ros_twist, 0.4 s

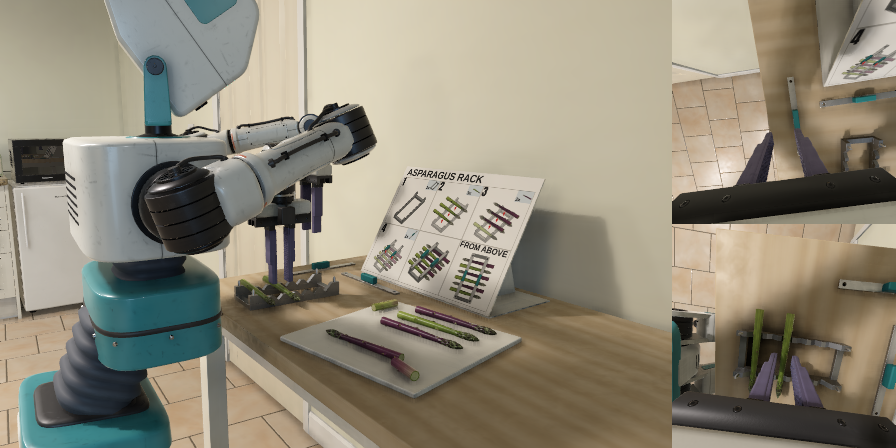R 346 146 48, 0 1 -100, 100 1 0, 26. L 523 340 112, 0 0 -100, 7 -100 -1, 39. Base. Camera -143 -948 376, 49 85 -18, 87 -50 0

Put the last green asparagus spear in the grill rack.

right_twist: {linear: {x: 0.004, y: -0.007, z: 0.043}, angular: {x: 0.00, y: 0.00, z: 0.00}}
right_gripper: {position: 0.026}
left_twist: {linear: {x: 0.000, y: 0.000, z: 0.000}, angular: {x: 0.00, y: 0.00, z: 0.00}}
left_gripper: {position: 0.039}
cmd_vel: {linear: {x: 0.000, y: 0.000}, angular: {z: 0.000}}
